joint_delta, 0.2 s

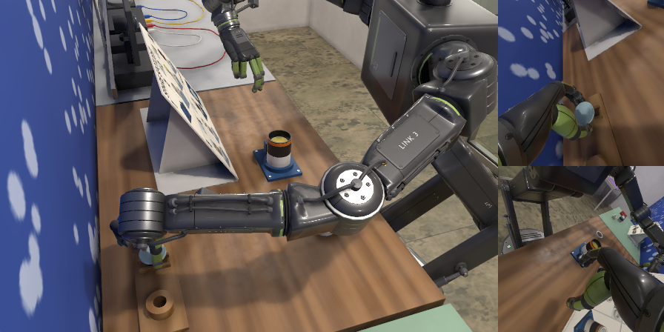R joints 101 52 -101 100 -47 78 100, 395 -178 143, 0 0 -100, -53 85 0, 76, tips 14 1 124, 23 92 125, 6 93 125, -10 40 66, -22 39 59. L joints 71 39 -58 45 100 -77 -68, 611 317 47, 0 0 -100, -41 91 0, 45, tips 15 -16 125, 24 -77 125, 6 -76 125, -10 -42 56, -22 -42 51. Torso joints 359. Base. Camera 464 843 658, -6 -78 -62, -100 8 0

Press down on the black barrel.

R500500500501500500500499t500500500i500501499m500501500r500500500l500500500 L498515502534499498522485t501491499i499505500m500504499r500500500l500500500 B500500500
